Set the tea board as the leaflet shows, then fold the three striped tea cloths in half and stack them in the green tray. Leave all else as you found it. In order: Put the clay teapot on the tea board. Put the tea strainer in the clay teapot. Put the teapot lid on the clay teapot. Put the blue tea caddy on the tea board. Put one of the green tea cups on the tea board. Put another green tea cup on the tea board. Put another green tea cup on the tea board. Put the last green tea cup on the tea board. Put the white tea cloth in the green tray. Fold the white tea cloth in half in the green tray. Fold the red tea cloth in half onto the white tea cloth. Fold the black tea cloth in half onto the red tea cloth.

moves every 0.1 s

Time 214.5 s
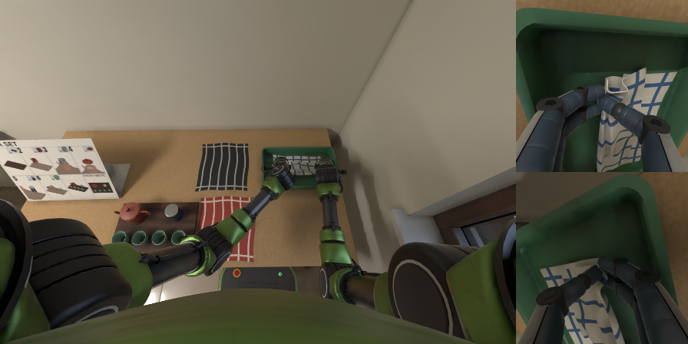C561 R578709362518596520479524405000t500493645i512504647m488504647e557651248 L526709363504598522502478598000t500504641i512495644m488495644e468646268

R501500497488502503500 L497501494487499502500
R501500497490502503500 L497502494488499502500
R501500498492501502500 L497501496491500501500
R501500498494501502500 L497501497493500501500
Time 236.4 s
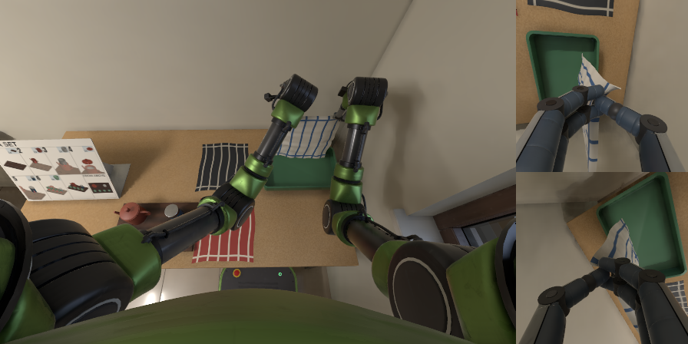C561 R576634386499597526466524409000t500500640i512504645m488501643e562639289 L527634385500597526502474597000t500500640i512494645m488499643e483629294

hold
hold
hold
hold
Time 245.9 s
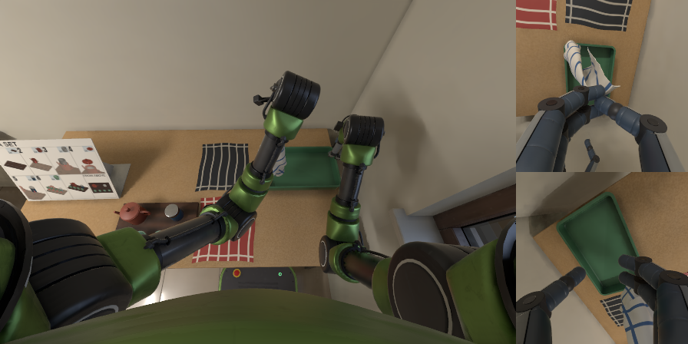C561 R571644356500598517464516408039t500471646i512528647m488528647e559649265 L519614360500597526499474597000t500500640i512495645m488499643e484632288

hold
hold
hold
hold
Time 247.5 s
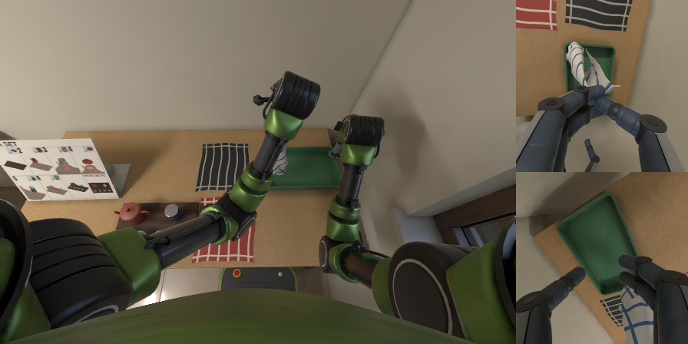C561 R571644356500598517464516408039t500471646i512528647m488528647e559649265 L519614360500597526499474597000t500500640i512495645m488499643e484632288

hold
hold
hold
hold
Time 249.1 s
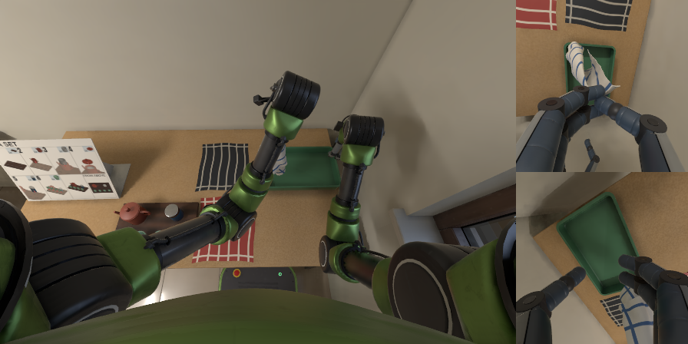C561 R571644356500598517464516408039t500471646i512528647m488528647e559649265 L519614360500597526499474597000t500500640i512495645m488499643e484632288

hold
hold
hold
hold
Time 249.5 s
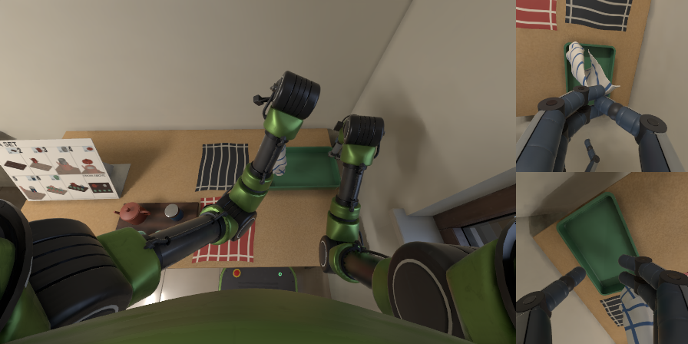C561 R571644356500598517464516408039t500471646i512528647m488528647e559649265 L519614360500597526499474597000t500500640i512495645m488499643e484632288

hold
hold
hold
hold
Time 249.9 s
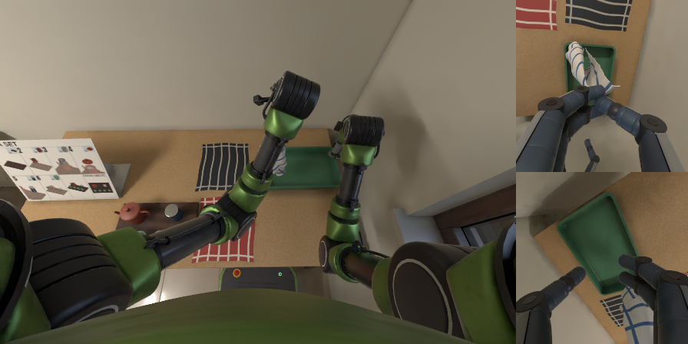C561 R571644356500598517464516408039t500471646i512528647m488528647e559649265 L519614360500597526499474597000t500500640i512495645m488499643e484632288

hold
hold
hold
hold
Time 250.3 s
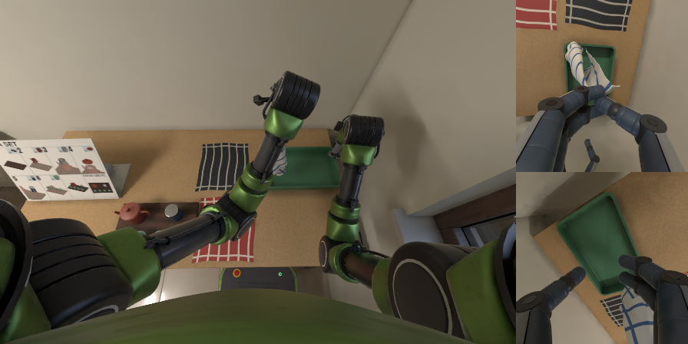C561 R571644356500598517464516408039t500471646i512528647m488528647e559649265 L519614360500597526499474597000t500500640i512495645m488499643e484632288

hold
hold
hold
hold
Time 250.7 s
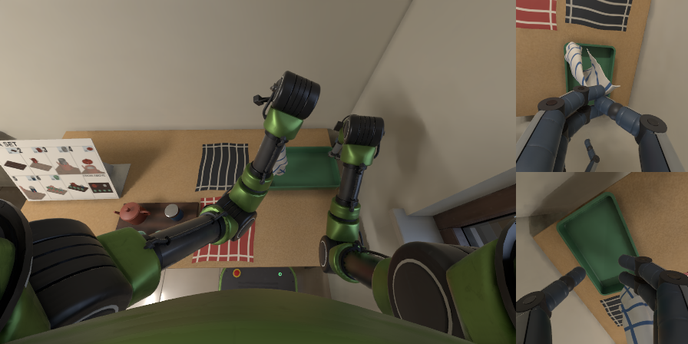C561 R571644356500598517464516408039t500471646i512528647m488528647e559649265 L519614360500597526499474597000t500500640i512495645m488499643e484632288

hold
R499501498501501501500 L499499499500499500500
R498503498503502501500 L500499500500498500500
R498507497506503502500 L501499501500497500500
R497510496508504503500 L503499502501495500500
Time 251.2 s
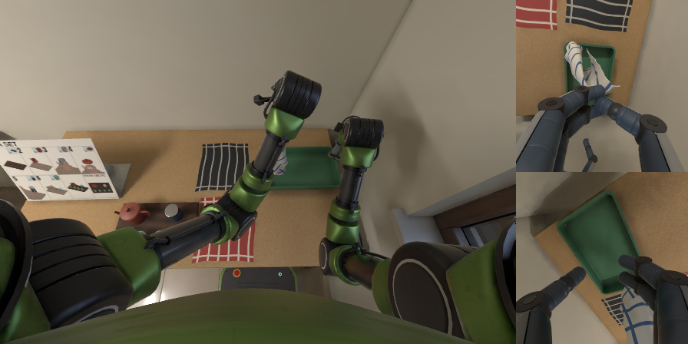C561 R571645356499598520462518409039t500471646i512528647m488528647e559649263 L519614361499597526497474597000t500500640i512495645m488499643e485632288

R497515493511506504500 L504499503501494500500
R497518492513507505500 L505499503501492501500
R496521492516509505500 L506499504501491501500
R496522492517509506500 L506499505501490501500
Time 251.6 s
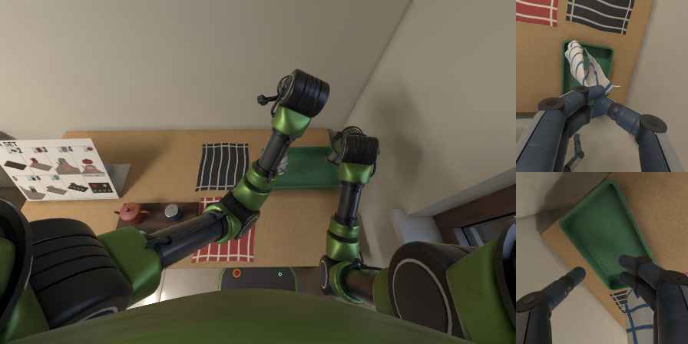C561 R570651355496594533455527415039t500471646i512528647m488528647e558651250 L521614362496596526489473596000t500500640i512495645m488499643e487630288

R495523491518510506500 L506499506501490500500
R495524491518510506500 L506500506501490500500
R495525491519510506500 L506499506502490500500
R495525491519510506500 L507499505502490500500
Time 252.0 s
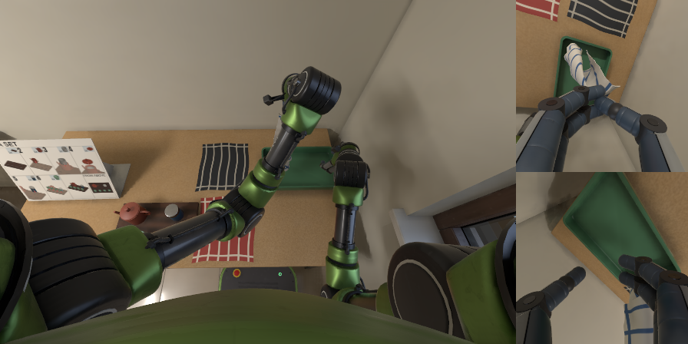C561 R569658353494586551443539428039t500471646i512528647m488528647e556651232 L523614365493596527479472594000t500500640i512495645m488499643e490628290

R495525491519510506500 L507499505502489500500
R494524491518510506500 L506500505501489501500
R492523492518510506500 L506499506501489501500
R491522492518509506500 L506499506501490501500
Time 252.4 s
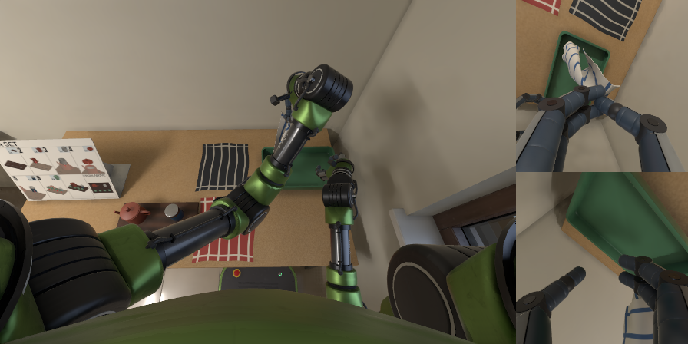C561 R568666351496573568433548444039t500471646i512528647m488528647e556648218 L525614367489596527468471590000t500500640i512495645m488499643e493625291

R488519494518509507500 L507499506501490500500
R486517495518509507500 L507499506501490500500
R480513497516511509500 L506499506501489500500
R476510499513512512500 L506499506501489500500
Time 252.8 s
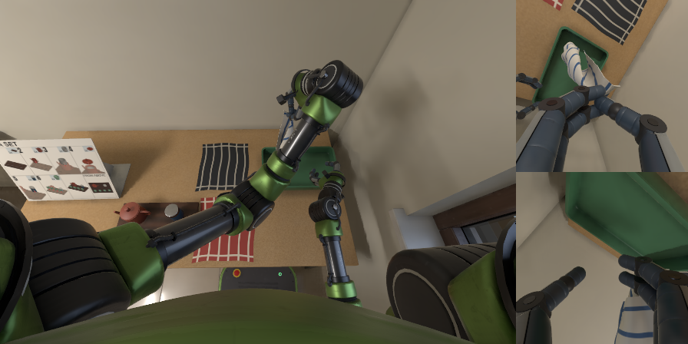C561 R564672350498559581424551461039t500471646i512528647m488528647e560646212 L528614369486595527458470585000t500500640i512496645m488499643e496621293

R470505501511513514500 L506499506501489500500
R466502502510513515500 L506499506501490500500
R462499503509513514500 L506499506501490500500
R461498503509513514500 L506499505501490501500
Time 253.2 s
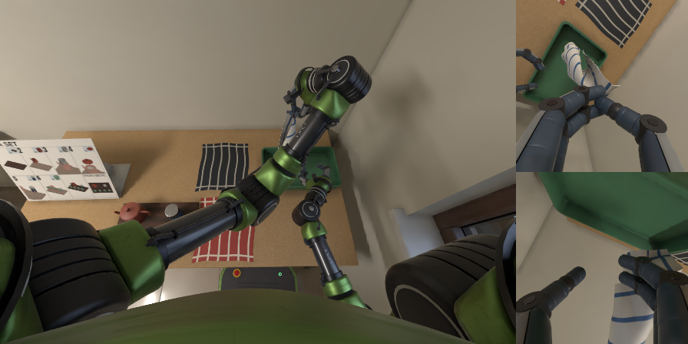C561 R554674350502549587412542478039t500471646i512528647m488528647e566647217 L530614371482595526448469580000t500500640i512496645m488499643e499617295

R460497504509513515500 L506499506502490501500
R460497504509513515500 L506499505502489500500
R460497505508513515500 L507499506501489500500
R460497504508513515500 L507499506501489500500
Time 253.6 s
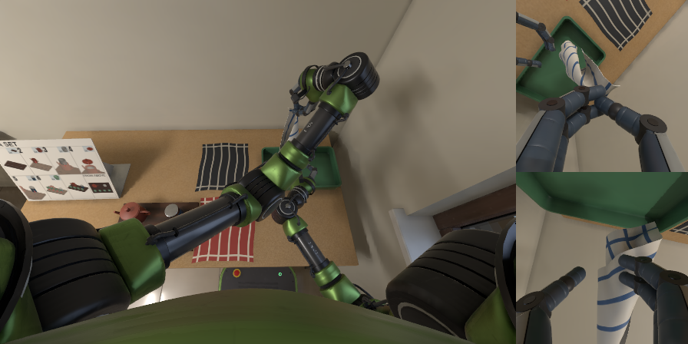C561 R541673352508541591404528496039t500471646i512528647m488528647e567650228 L532614374479595525439467572000t500500640i512496645m488499643e502613297

R462498504508512514500 L506499506501490500500
R463498504507512514500 L505499505501491500500
R467498504507510512500 L505499504501492500500
R470497503506509511500 L504499503501493500500
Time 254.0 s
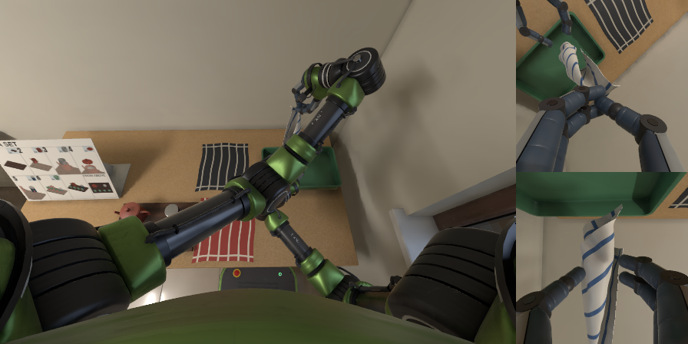C561 R530672353514535593401512511039t500471646i512528647m488528647e561651238 L535614376476594523432467565000t500500640i512496644m488499643e504608299

R475498502505508509500 L504499503501494500500
R479498501504507507500 L503499502500495500500
R485498501503505505500 L502499502500496500500
R489499501502503504500 L501499501500497500500
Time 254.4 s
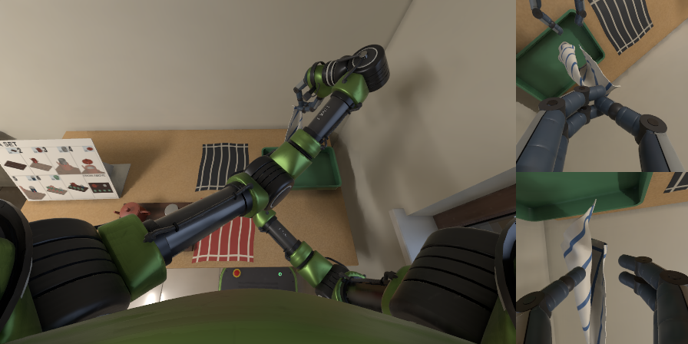C561 R523672354519531593402503519039t500471646i512528647m488528647e556652244 L536614377474594522428466561000t500500640i512496644m488499643e506604300

R493499500
hold
hold
hold
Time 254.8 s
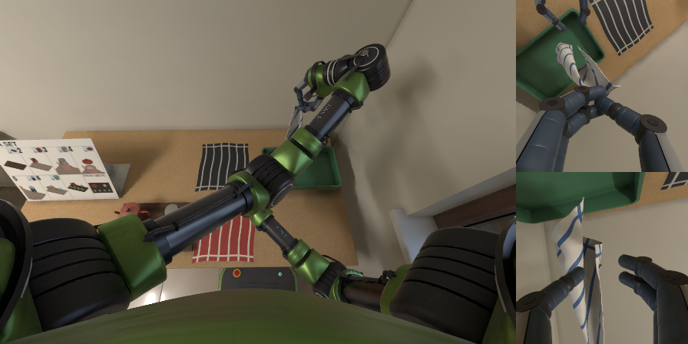C561 R522671354520531593402500521039t500471646i512528647m488528647e554652245 L536614377474594521427466559000t500500640i512496644m488499643e507603300

hold
hold
hold
L498499498
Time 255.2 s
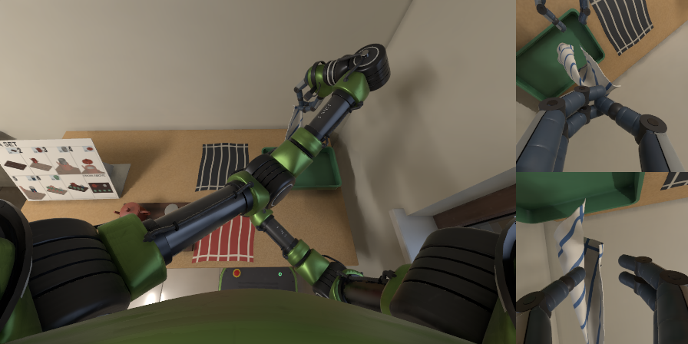C561 R521671354520531593402500521039t500471646i512528647m488528647e554652245 L536614377474594521427466559000t500500640i512496644m488499643e507603301

hold
hold
hold
hold
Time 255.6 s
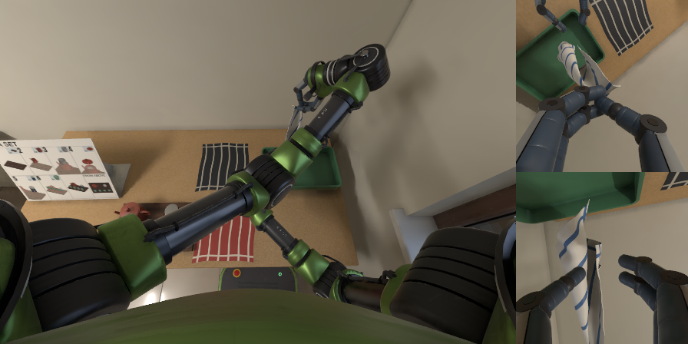C561 R522671354520531593402500521039t500471646i512528647m488528647e555652245 L536614377474594521427466559000t500500640i512496644m488499643e506603300

hold
hold
hold
hold
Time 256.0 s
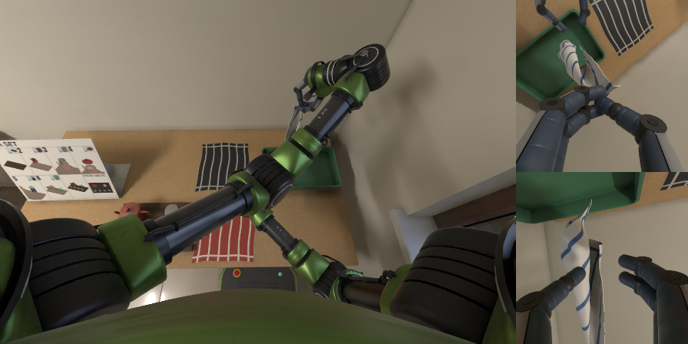C561 R522671354520531593402500521039t500471646i512528647m488528647e555652245 L536614377474594521427466560000t500500640i512496644m488499643e506603300

hold
hold
hold
hold
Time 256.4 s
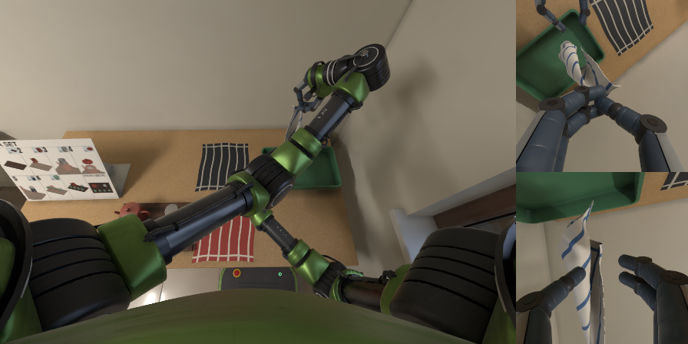C561 R522671354520531593402500521039t500471646i512528647m488528647e555652245 L536614377474594521427466560000t500500640i512496644m488499643e506603300

hold
hold
hold
hold
